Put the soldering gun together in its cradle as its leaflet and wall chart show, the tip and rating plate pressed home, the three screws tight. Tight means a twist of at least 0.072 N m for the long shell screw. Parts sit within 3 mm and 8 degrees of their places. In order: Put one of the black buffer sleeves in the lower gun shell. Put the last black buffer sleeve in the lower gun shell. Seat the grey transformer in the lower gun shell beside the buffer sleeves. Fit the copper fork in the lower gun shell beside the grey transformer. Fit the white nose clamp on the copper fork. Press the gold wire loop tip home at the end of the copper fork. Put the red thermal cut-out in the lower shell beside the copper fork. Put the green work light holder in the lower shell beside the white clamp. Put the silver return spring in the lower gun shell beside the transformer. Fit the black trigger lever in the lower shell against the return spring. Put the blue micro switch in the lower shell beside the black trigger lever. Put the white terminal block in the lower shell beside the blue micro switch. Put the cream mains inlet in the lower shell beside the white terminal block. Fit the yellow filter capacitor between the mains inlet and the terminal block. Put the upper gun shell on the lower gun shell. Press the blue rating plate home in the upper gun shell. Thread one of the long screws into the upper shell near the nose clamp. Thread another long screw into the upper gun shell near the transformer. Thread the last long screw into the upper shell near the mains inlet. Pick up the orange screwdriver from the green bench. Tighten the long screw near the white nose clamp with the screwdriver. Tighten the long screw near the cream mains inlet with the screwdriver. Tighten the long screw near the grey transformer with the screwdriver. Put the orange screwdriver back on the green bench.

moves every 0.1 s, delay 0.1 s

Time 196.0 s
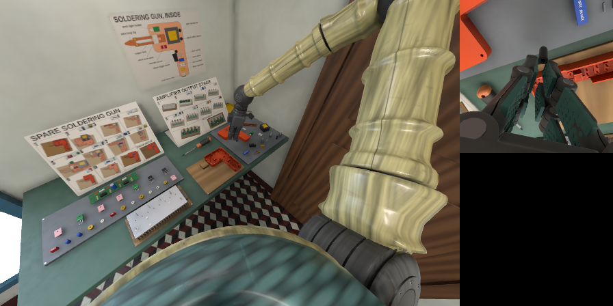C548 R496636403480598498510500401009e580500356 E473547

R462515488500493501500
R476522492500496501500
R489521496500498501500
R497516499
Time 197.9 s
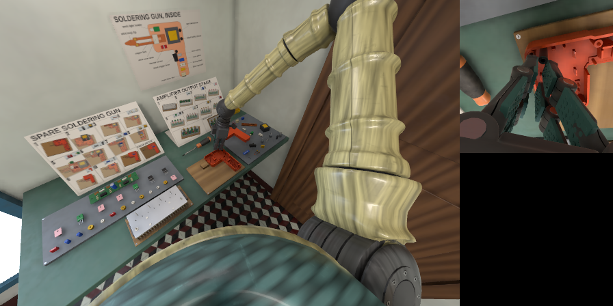C548 R481650399479598496520500402009e567506364 E473547

hold
hold
hold
R500500499500500500506
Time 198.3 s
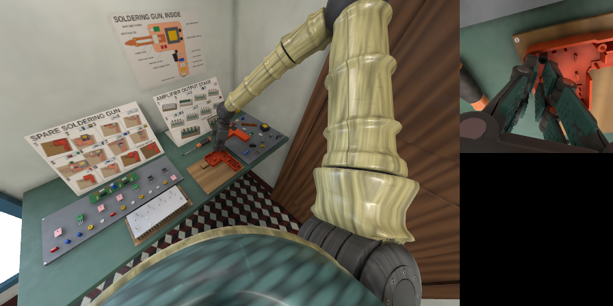C548 R481651399479598496520500402009e567507365 E473547

hold
hold
hold
hold
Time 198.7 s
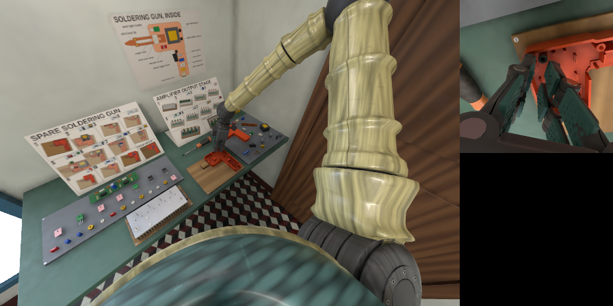C548 R481651398479598496520500402015e567507365 E473547

hold
R499491500
R502483501500499500505
R513477503500495499500
R526477506500490498500
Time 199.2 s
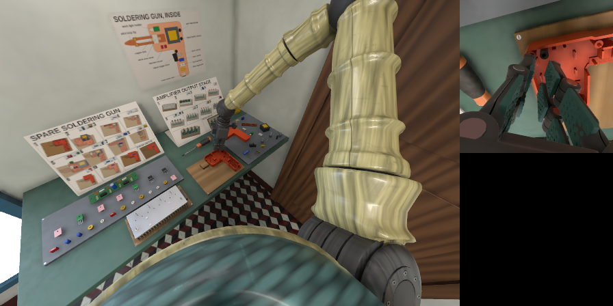C548 R483646399479598496521500402020e572505362 E473547

R540485510501486497500
R549494513501483496500e545512492
R553499514501481496500
R554500514501481496500
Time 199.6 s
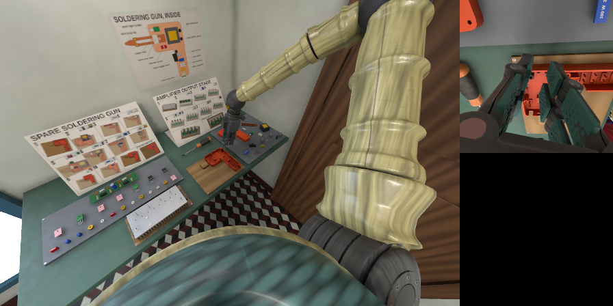C548 R501641404485599493542500409020e591509358 E473547

R555500514502481496500
R554500514502480496500
R555500513502480496500e538515487
R555501514503481496500e538515485
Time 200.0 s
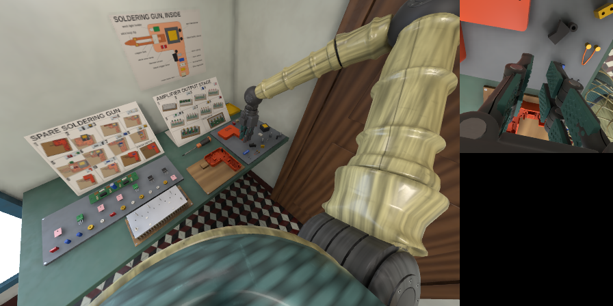C548 R525641410492599493567500426020e609515352 E473547

R555501514503481497500e535514483
R555500514503481497500e534514482
R555500513503481496500e533515481
R553502513504482497500e530516482
